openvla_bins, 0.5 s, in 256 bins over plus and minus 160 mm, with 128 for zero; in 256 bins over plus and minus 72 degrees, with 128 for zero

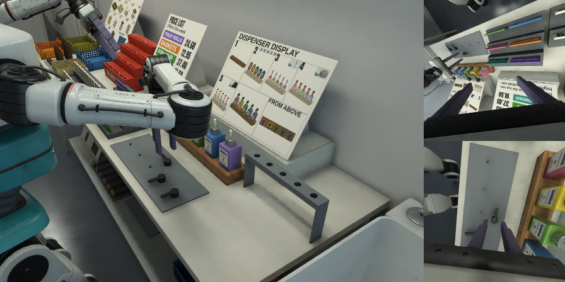R -142 20 1054, 1 86 51, 82 -30 49, 38. L -355 -326 1245, 60 78 20, -32 0 95, 128. Base. Camera 1445, 0 -86 -51

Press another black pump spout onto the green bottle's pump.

128 140 135 128 134 132 75 128 128 128 128 128 128 255 128 128 128
